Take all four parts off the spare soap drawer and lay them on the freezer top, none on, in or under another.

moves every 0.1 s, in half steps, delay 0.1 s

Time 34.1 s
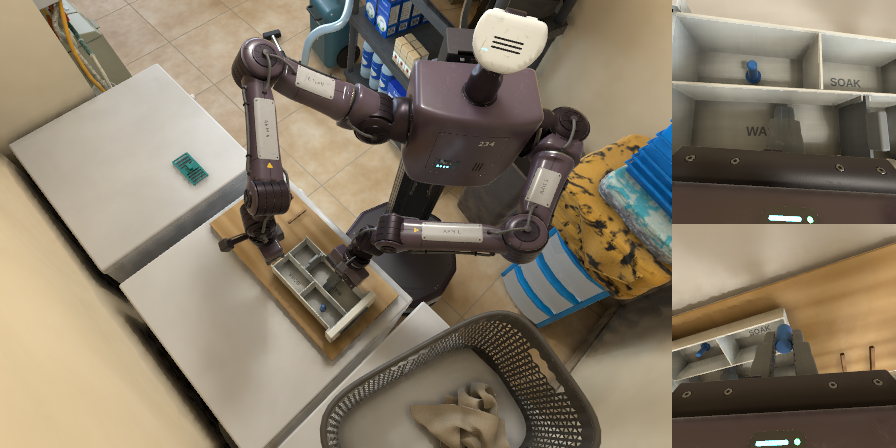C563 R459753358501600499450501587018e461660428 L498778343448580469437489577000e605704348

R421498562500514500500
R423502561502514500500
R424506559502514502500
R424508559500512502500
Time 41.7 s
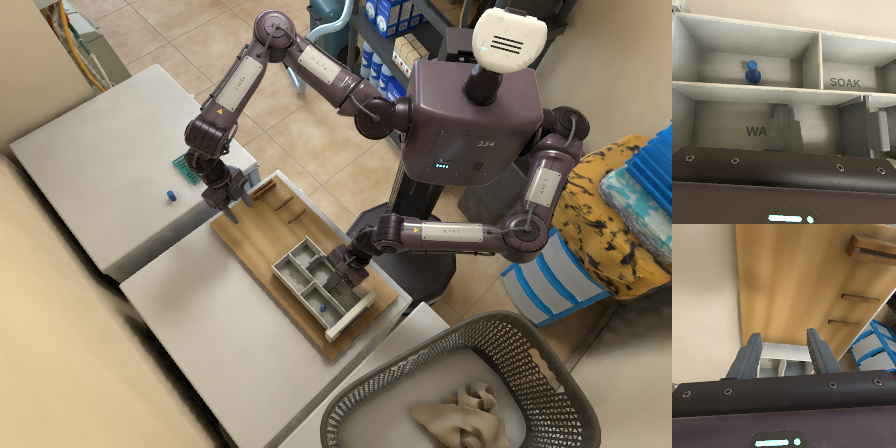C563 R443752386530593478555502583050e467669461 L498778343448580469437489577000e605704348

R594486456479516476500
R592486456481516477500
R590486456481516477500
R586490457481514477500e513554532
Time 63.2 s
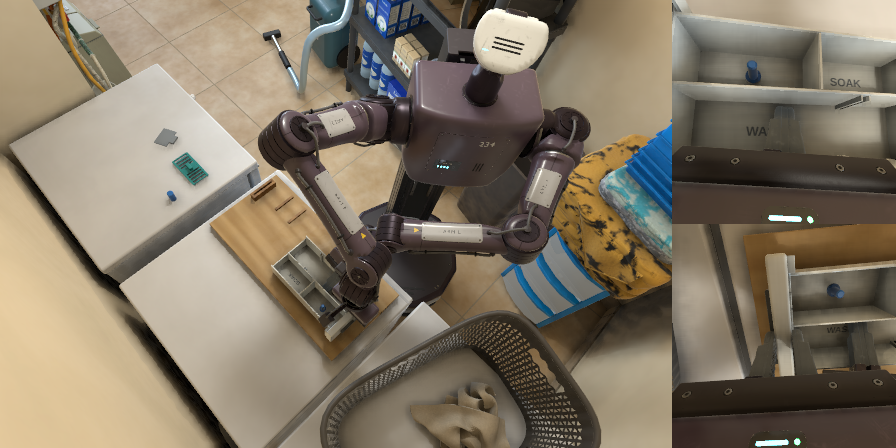C563 R515763321501600500431501572017e479660379 L498778343448580469437489577000e605704349

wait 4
R500490502
R499480504
R500472502
R500468502
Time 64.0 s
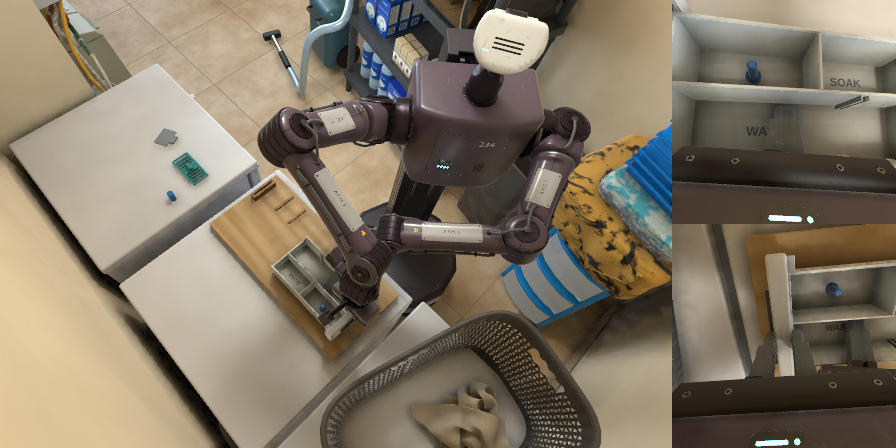C563 R515760321501600500431501572017e479659380 L498778343448580469437489577000e605704349

R500466502
R500464502
R500464502
R502468500
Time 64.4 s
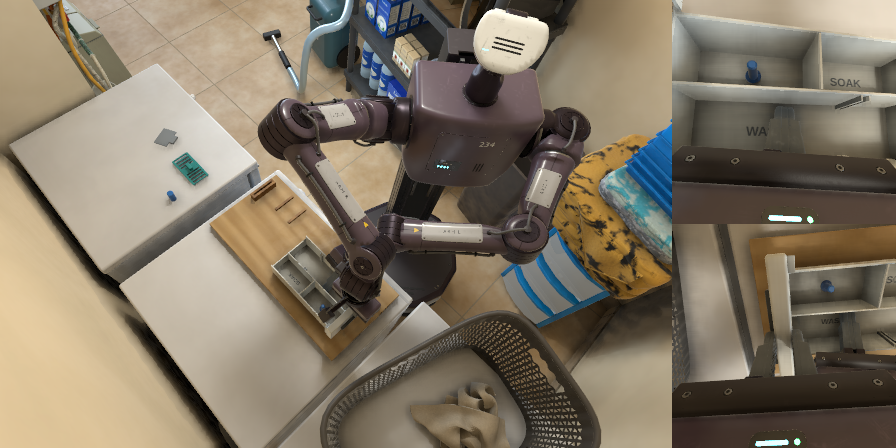C563 R515752322501600500431501573017e479656382 L498778343448580469437489577000e605704349

R502482498
hold
hold
hold
R491496491 L504504501
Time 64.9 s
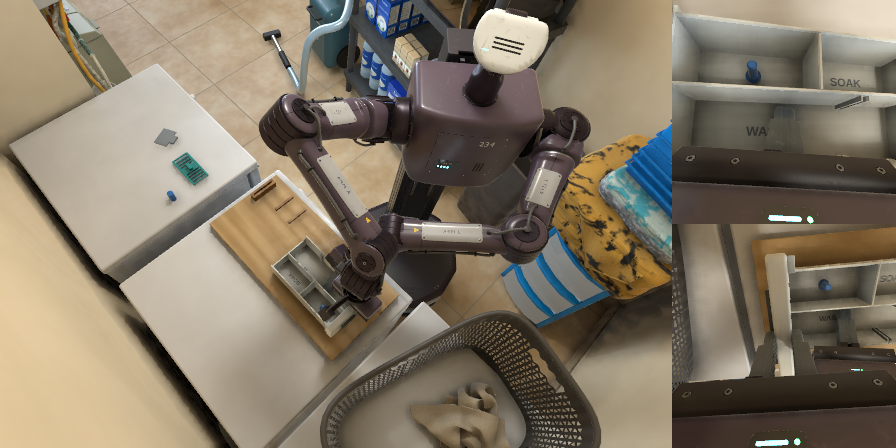C563 R515749321501600500431500572017e480654383 L498778343448580469437489577000e605704349

R479494480e501506492 L506492503
R472492475 L511478506
R468488473 L520464513
R459486475498502502500 L527454519
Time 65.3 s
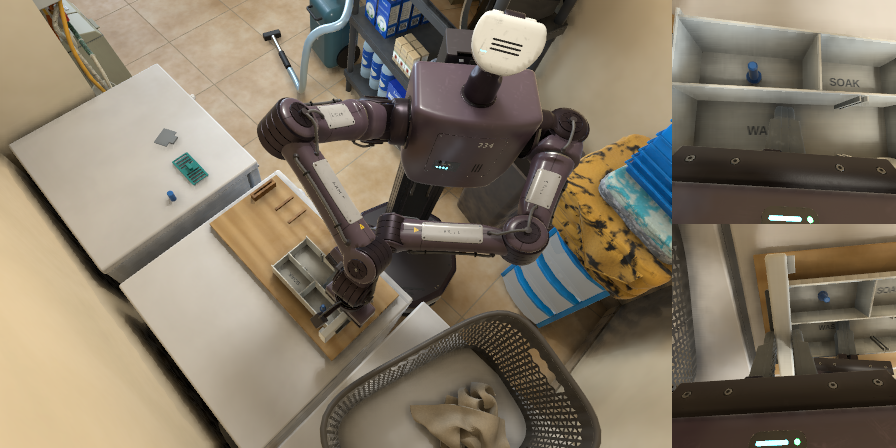C563 R510749317501600500431501572017e480654383 L499776343449580469437489577000e606703348

R448488482498504502500 L531448521
R436490506500508502500 L535444522e522470487
R430494533500512502500 L539440522
R430496558500516500500 L540434527
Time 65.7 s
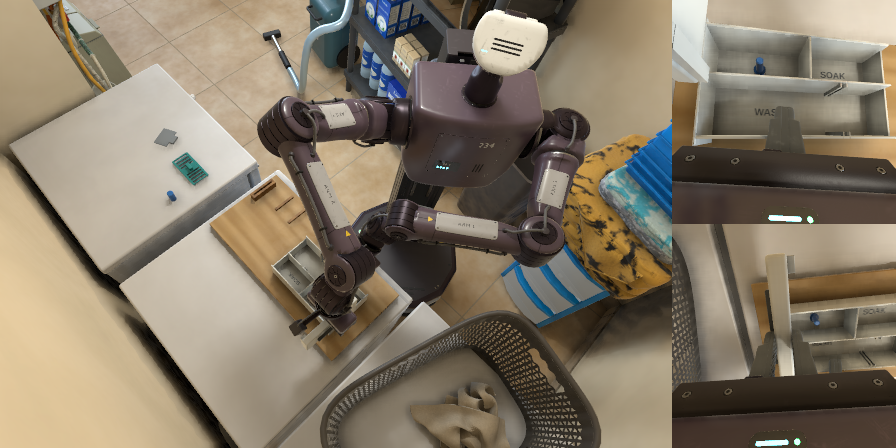C563 R499747314500600500433500575017e479654384 L505765347449580470437489577000e611698345

R430498570500518500500 L540432529
R431500576500516502500 L539436524
R431500578500516502500e470500570 L536442518
R433498576500518500500e482490572 L530448515e514468498
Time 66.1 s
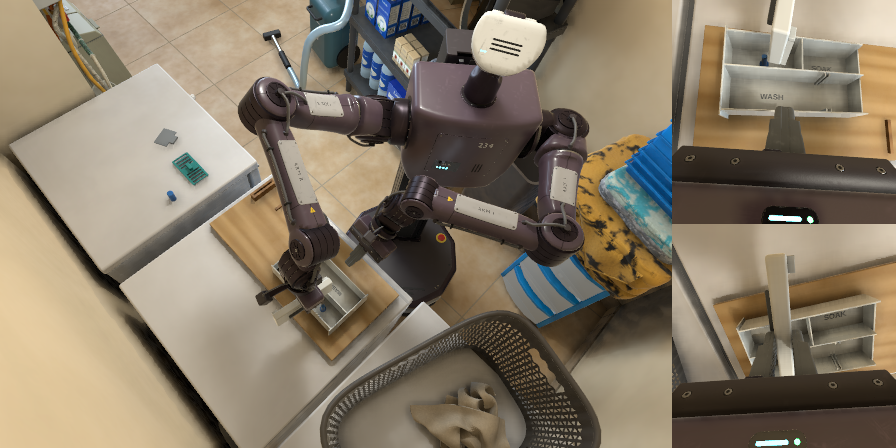C563 R483746328500600499443501582017e468657400 L513751352449580469437489577000e617692344

R437496577500520500500e486492573 L526456516e512456502
R438496581502522502500e491494571 L520464513e510452504
R440496584502524502500e499492571 L516470513
R446500584500524500500e509484570 L511482508
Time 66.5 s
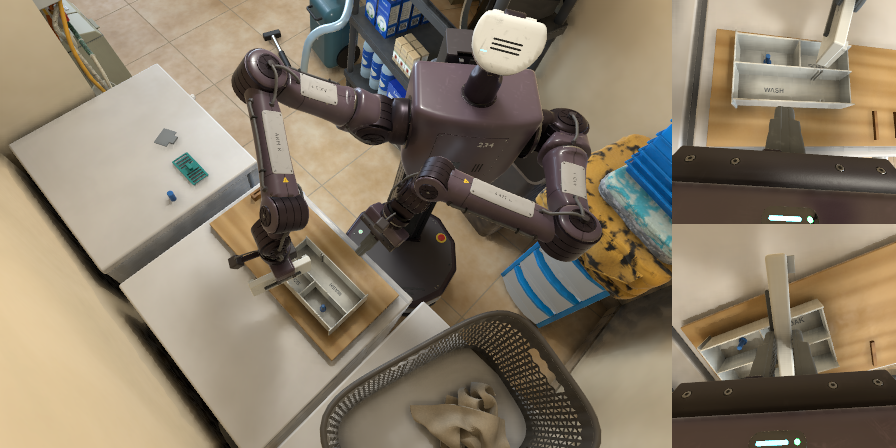C563 R468746345500600499456501590017e464656418 L519741355449580469437489577000e620683344

R450502585500526500500
R448500585502528502500e510496566
R448500587502528500500
R446500586502526500500
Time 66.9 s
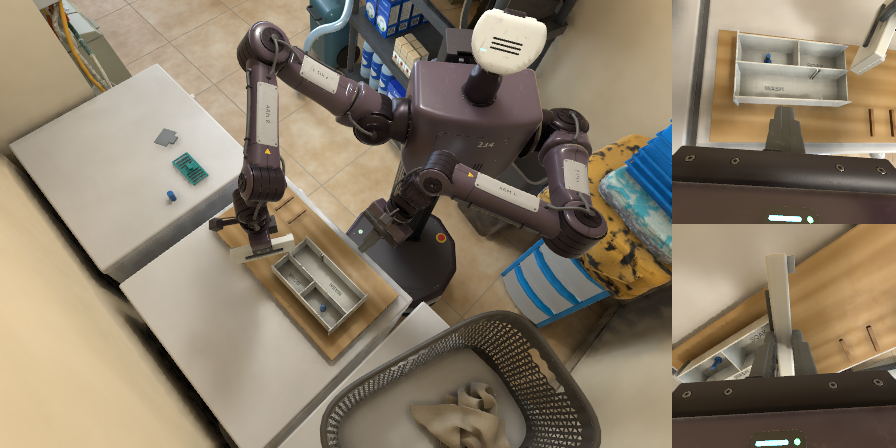C563 R456747363500600499475501597017e465654435 L520739356449580469437489577000e621681344

R444502586500526500500
R444502584500528502500
R446502584500528502500e518500541
R448502585502526500500
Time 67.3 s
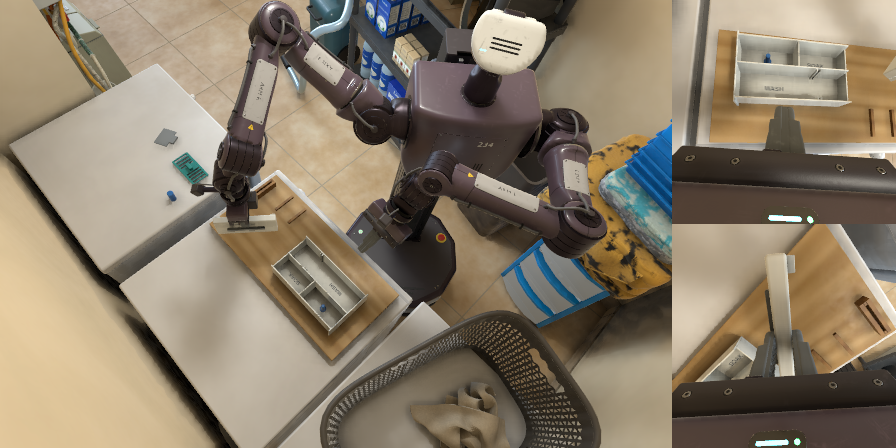C563 R443748381500600499496501600017e471653448 L520739356449580470437489577000e621681344

R448502585502526500500
R450502587500526500500
R451504591500526500500
R456506596500526502500
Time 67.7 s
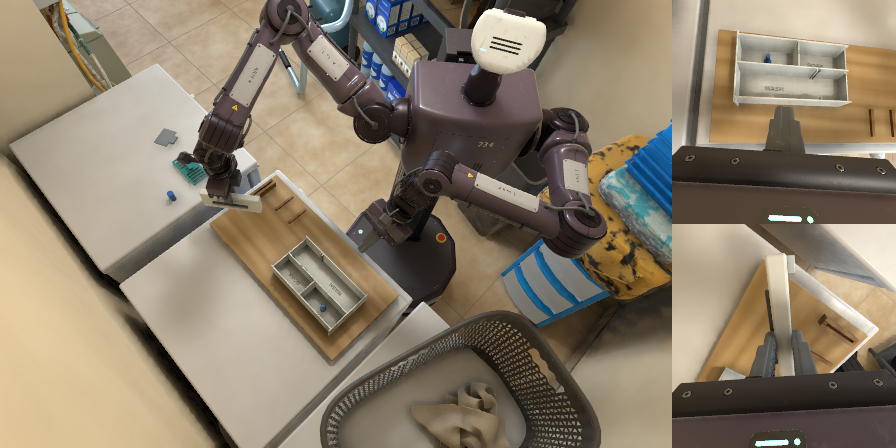C563 R431749400500600499516501599017e475652457 L520739356449580470437489577000e621681344

R462506597500526502500
R466506598500526500500
R468506596500526500500
R467506594502526500500
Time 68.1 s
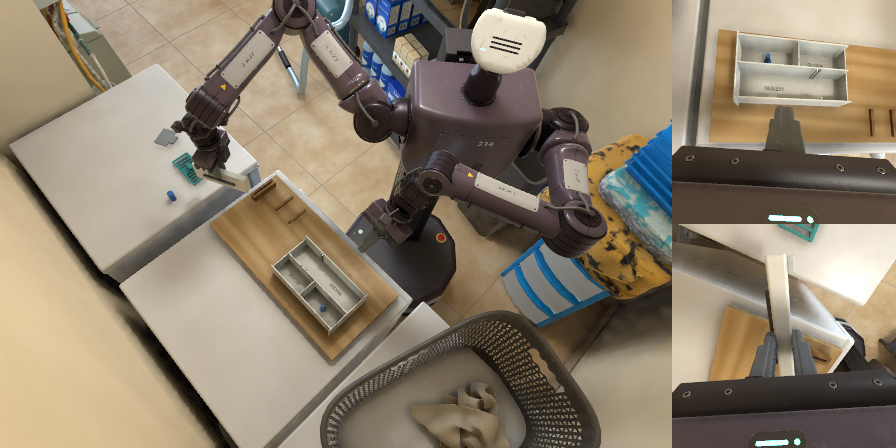C563 R421751421500600499536501593017e480652463 L520739356449580470437489577000e621681344

R467506592502526500500
R467508594500526500500
R467510594500526502500
R469510592500524502500
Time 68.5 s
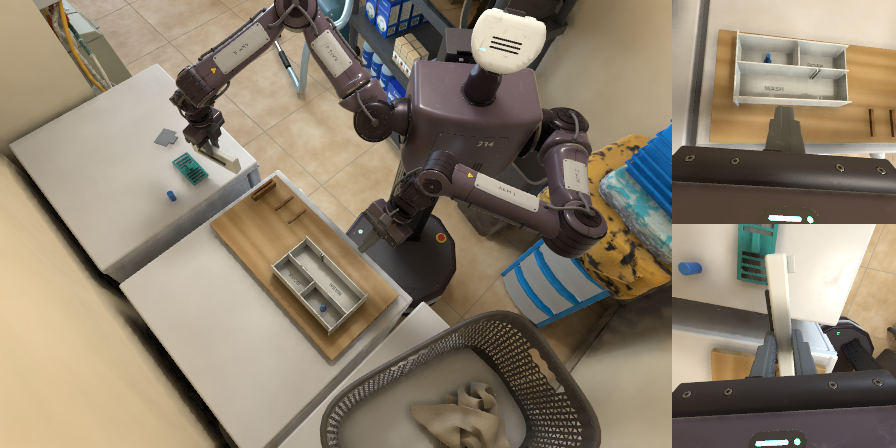C563 R413753442500600499554501584017e481653466 L520739356449580470437489577000e621681344

R474510589502524500500
R475516579502522500500
R477526565500518500500
R483536544500512500500
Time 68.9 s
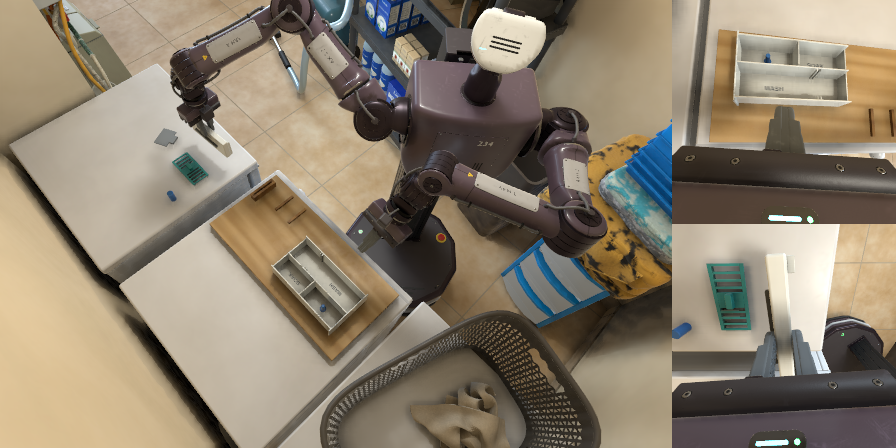C563 R406756461500600499568501573017e479657467 L520739356449580469437489577000e621681344

R490544527502506502500
R496544512
R502536500500502500500
R502528498
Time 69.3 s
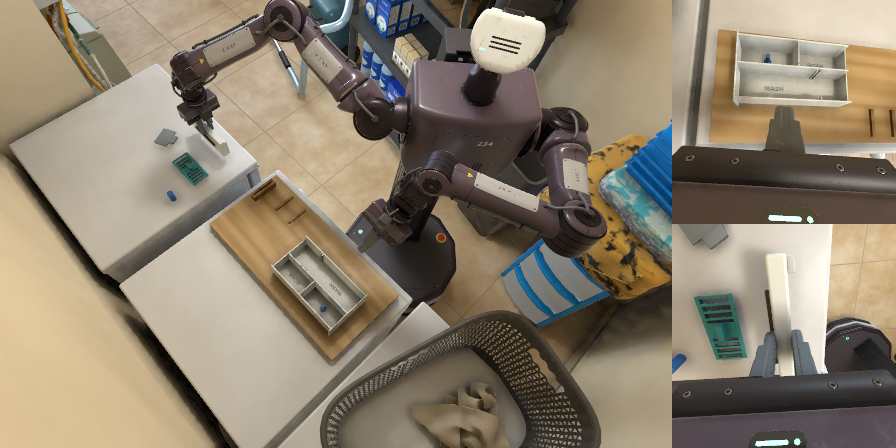C563 R403765468500600499572501569017e475663468 L520739356449580470437489577000e621681344

R502522500
R502512500
hold
hold
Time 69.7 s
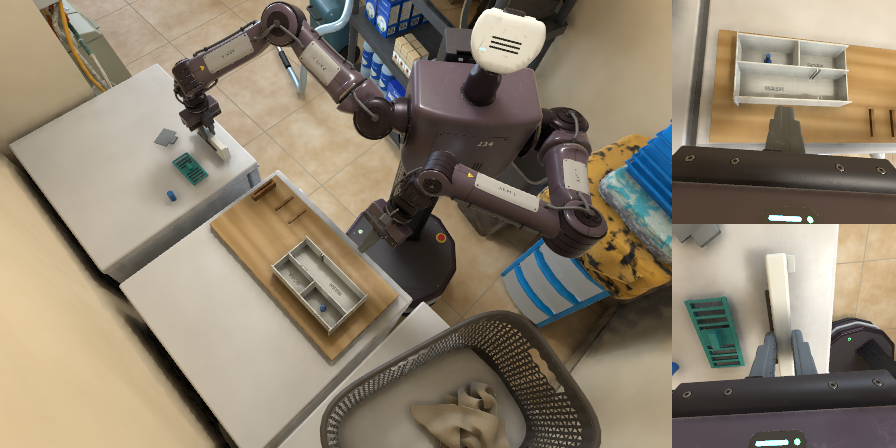C563 R403771467500600499573500568017e473666468 L520739356449580470437489577000e621681344

hold
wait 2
R506498503
hold
hold
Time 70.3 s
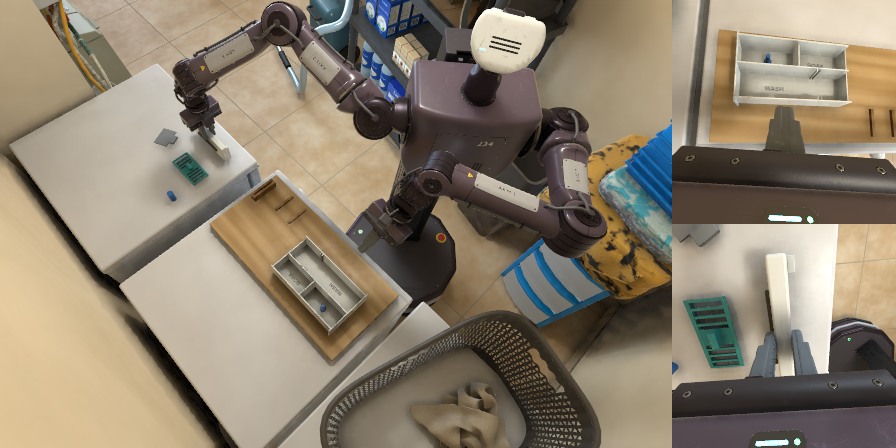C563 R404771467500600499573500568017e474666468 L520739356449580469437489577000e621681344

R502496500
hold
hold
R502502500
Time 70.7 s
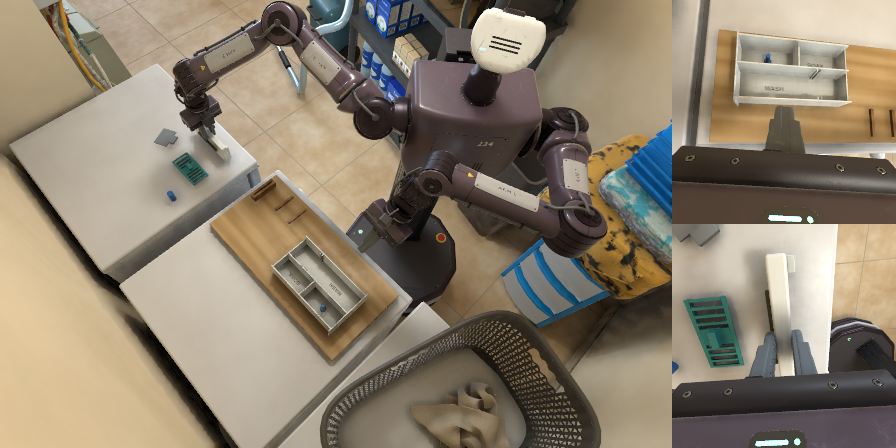C563 R404771467500600499573500568017e474666468 L520739356449580469437489577000e621681344

R500506500
R498508500500498502500
R498508500
R502506498
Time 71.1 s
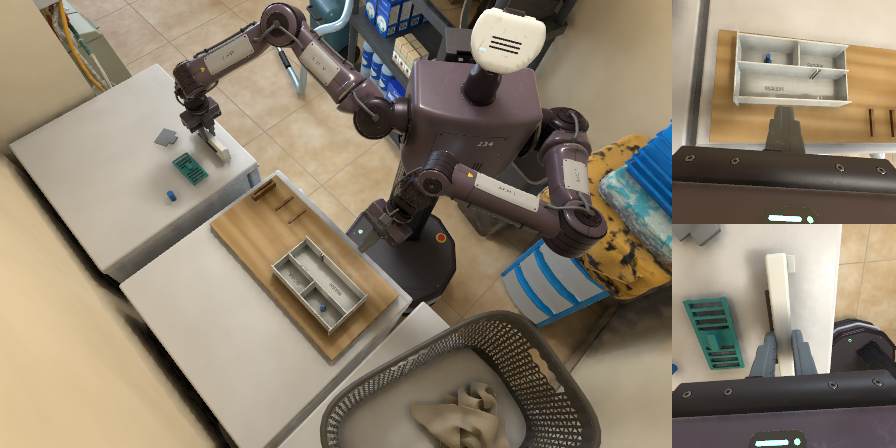C563 R403772467499600499572501569017e473667468 L520739356449580470437489577000e621681344

R504506501
hold
R502502502
hold
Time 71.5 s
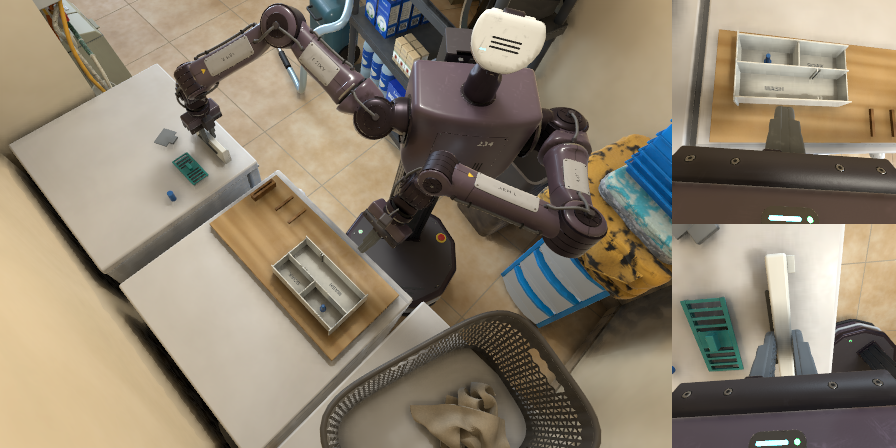C563 R403774467499600499572501569017e473668468 L520739356449580470437489577000e621681344

hold
R502502500502500500533
hold
hold
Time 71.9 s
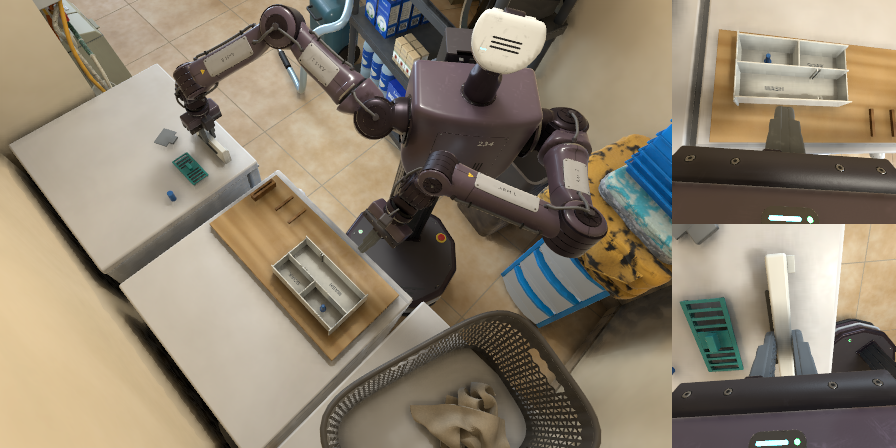C563 R403774467500600499572500569017e472668468 L520739356449580469437489577000e621681344

hold
hold
R502498502
hold
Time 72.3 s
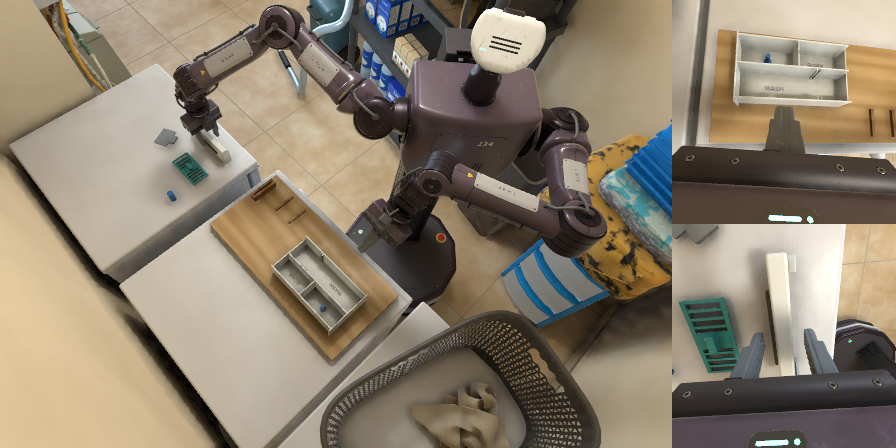C563 R403774467500600500572500569050e472668468 L520739356449581470437489577000e621681344

hold
hold
hold
R502482500500500500540 L502500502500500500540
R504464501500500500540 L502500502500500500540
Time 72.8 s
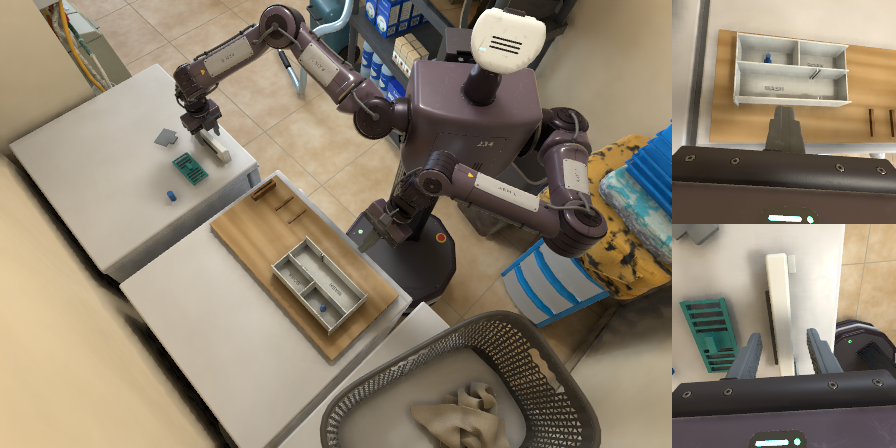C563 R403774467500600500572500569050e472668468 L520739356449580469437489577000e621681344

R504446503500500502540 L504498503500500500540
R503434505500500502540 L504498503500500500540
R503424505498500500540 L504498503500500502540
R503420505498500498530 L502498500500500502540
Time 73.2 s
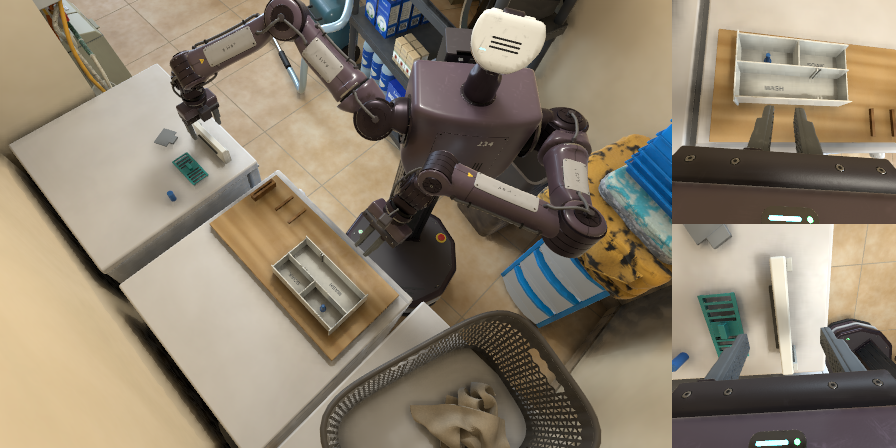C563 R403761467499600500572501569087e476662467 L520739356449581470437489577029e621681344

R501422504500500500500 L502498500500500500540
R502432500 L502498502498500500540
R504446501 L502498502498500500540
R504460503 L504500503500500500531
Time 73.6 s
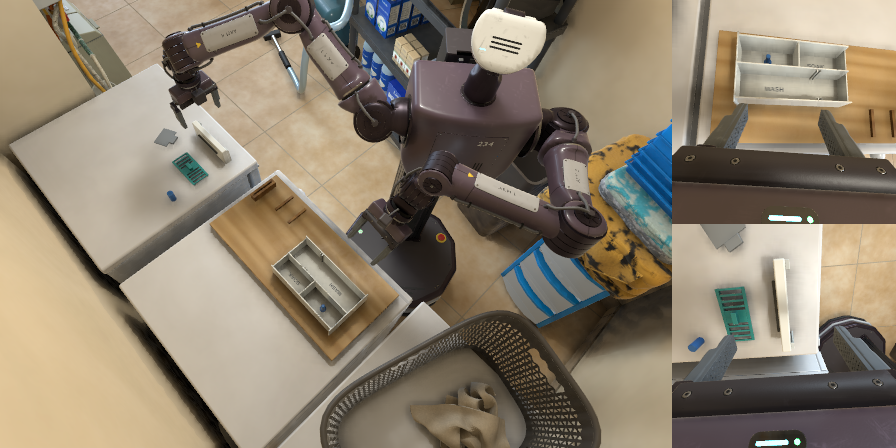C563 R403745467499600500572501569110e479654464 L520739356449580469437489577087e621681344

R504476503
hold
L502498502
hold
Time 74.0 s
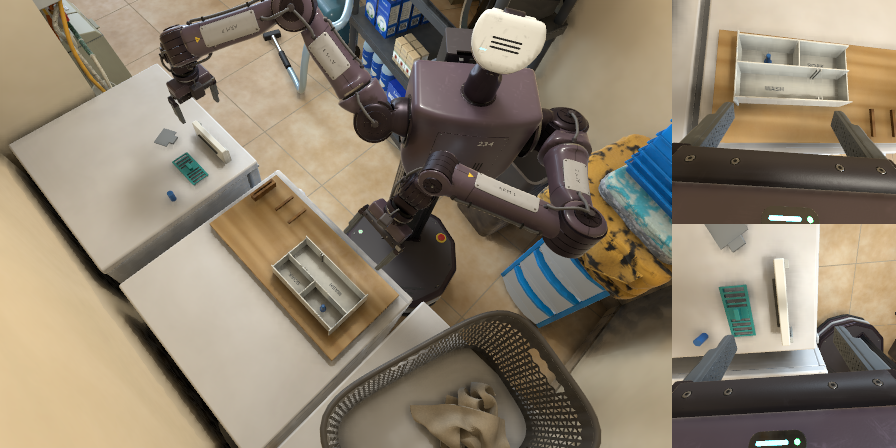C563 R404741467499600500572501569110e480651463 L520739356449580469437489577110e621681344

hold
hold
hold
hold
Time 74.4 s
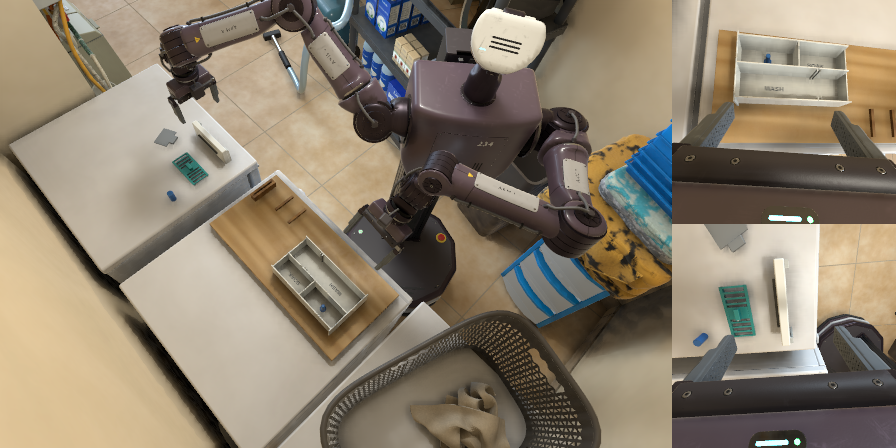C563 R404741467499600500572501569110e480651463 L520739356449580469437489577110e621681344

hold
hold
hold
hold
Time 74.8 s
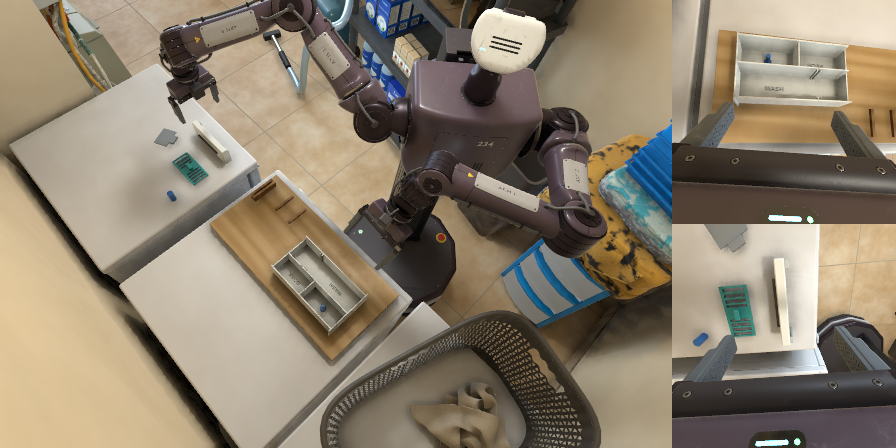C563 R404741467499600500572501569110e480651463 L520739356449580469437489577110e621681344

done
